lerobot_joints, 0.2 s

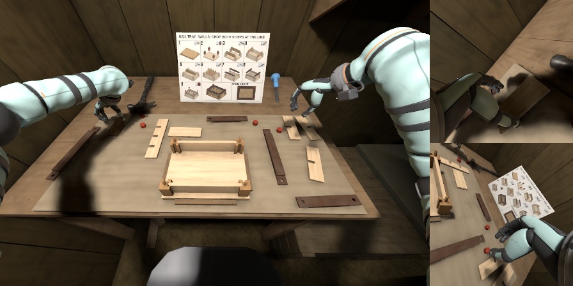R joints 53 59 -10 110 109 -113 51, 516 -251 181, 0 0 -100, 87 50 0, 22, tips 13 22 105, 20 56 106, 5 57 106. L joints 91 58 -91 63 104 -109 149, 617 423 52, 0 1 -100, -4 -100 -1, 66, tips 12 0 105, 20 -79 105, 6 -79 105. Torso joints 225. Base. Head 1 42. Camera 153 1 464, 63 1 -77, 1 -100 0
{"right_j1.pos": 53.4, "right_j2.pos": 59.2, "right_j3.pos": -10.0, "right_j4.pos": 110.2, "right_j5.pos": 109.1, "right_j6.pos": -112.9, "right_j7.pos": 51.0, "right_grip.pos": 27, "right_thumb_x.pos": 12.5, "right_thumb_y.pos": 22.1, "right_thumb_z.pos": 104.6, "right_index_x.pos": 19.7, "right_index_y.pos": 56.4, "right_index_z.pos": 105.8, "right_middle_x.pos": 5.0, "right_middle_y.pos": 56.9, "right_middle_z.pos": 105.5, "left_j1.pos": 91.1, "left_j2.pos": 58.5, "left_j3.pos": -91.2, "left_j4.pos": 63.2, "left_j5.pos": 103.9, "left_j6.pos": -109.1, "left_j7.pos": 148.6, "left_grip.pos": 82, "left_thumb_x.pos": 12.5, "left_thumb_y.pos": -0.1, "left_thumb_z.pos": 104.5, "left_index_x.pos": 20.2, "left_index_y.pos": -78.6, "left_index_z.pos": 105.3, "left_middle_x.pos": 5.7, "left_middle_y.pos": -78.8, "left_middle_z.pos": 105.3, "t1.pos": 225.2, "forward.pos": 0.0, "left.pos": 0.0, "turn_left.pos": 0.0, "pan.pos": 0.5, "tilt.pos": 42.0}

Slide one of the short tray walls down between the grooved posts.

{"right_j1.pos": 53.4, "right_j2.pos": 59.2, "right_j3.pos": -10.0, "right_j4.pos": 110.2, "right_j5.pos": 109.1, "right_j6.pos": -112.9, "right_j7.pos": 51.0, "right_grip.pos": 27, "right_thumb_x.pos": 12.5, "right_thumb_y.pos": 22.1, "right_thumb_z.pos": 104.6, "right_index_x.pos": 19.7, "right_index_y.pos": 56.4, "right_index_z.pos": 105.8, "right_middle_x.pos": 5.0, "right_middle_y.pos": 56.9, "right_middle_z.pos": 105.5, "left_j1.pos": 89.3, "left_j2.pos": 57.8, "left_j3.pos": -91.3, "left_j4.pos": 63.0, "left_j5.pos": 102.3, "left_j6.pos": -107.1, "left_j7.pos": 148.7, "left_grip.pos": 83, "left_thumb_x.pos": 12.5, "left_thumb_y.pos": -0.3, "left_thumb_z.pos": 104.5, "left_index_x.pos": 20.2, "left_index_y.pos": -78.2, "left_index_z.pos": 105.3, "left_middle_x.pos": 5.6, "left_middle_y.pos": -78.4, "left_middle_z.pos": 105.3, "t1.pos": 225.2, "forward.pos": 0.2, "left.pos": 0.0, "turn_left.pos": 0.0, "pan.pos": 0.6, "tilt.pos": 42.0}
